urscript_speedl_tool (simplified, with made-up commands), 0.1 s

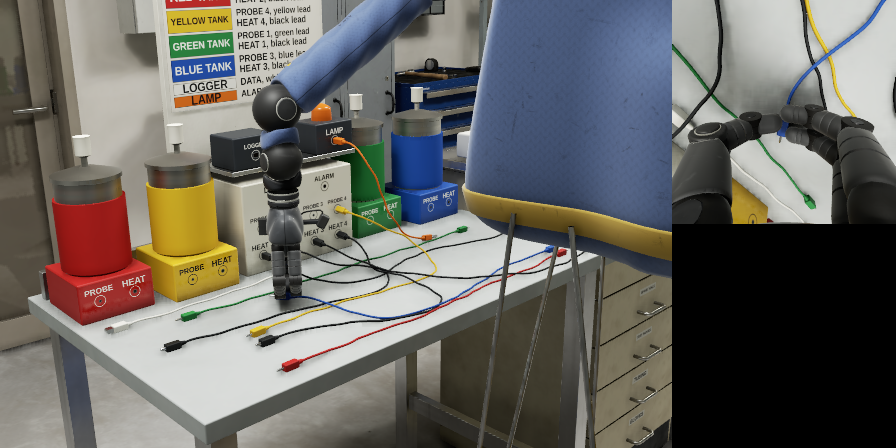R -111 558 1421, 0 100 0, 7 0 -100, 0, tips 0 -14 160, 15 5 157, -15 13 161. Base. Camera 575, -1 28 96, 100 3 0

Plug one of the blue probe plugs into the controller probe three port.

speedl(in_tool([0.000, 0.000, 0.000, 0.00, 0.00, 0.00]), a=5)
rq_move(255)
set_thumb([0.000, -0.016, 0.009])
set_index([0.000, 0.000, 0.000])
set_middle([0.000, 0.022, 0.011])
set_base([0.000, 0.000, 0.00])
